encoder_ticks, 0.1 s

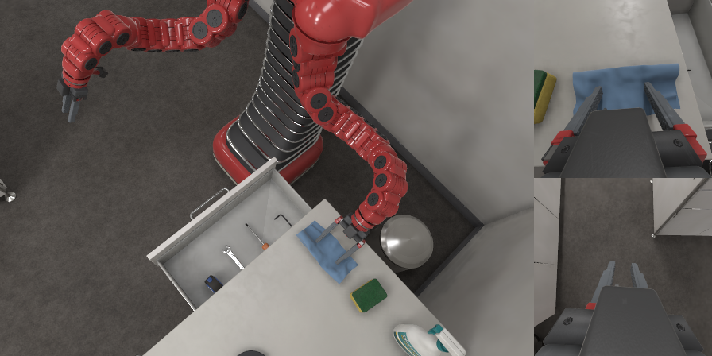R joints -19 17 29 22 44 -37 14, 726 -222 297, 50 -4 -87, -8 -100 0, 29. L joints 64 10 26 23 90 -32 -49, 365 602 188, 68 1 -74, 1 -100 0, 78. Torso joints 638. Camera 739 561 1395, -29 -21 -93, -75 66 9
1828,2247,2379,2296,2554,1623,2206,29,2781,2162,2342,2313,3068,1682,1496,78,638

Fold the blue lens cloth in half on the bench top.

1827,2247,2379,2296,2552,1623,2205,29,2779,2162,2342,2313,3066,1682,1499,80,638
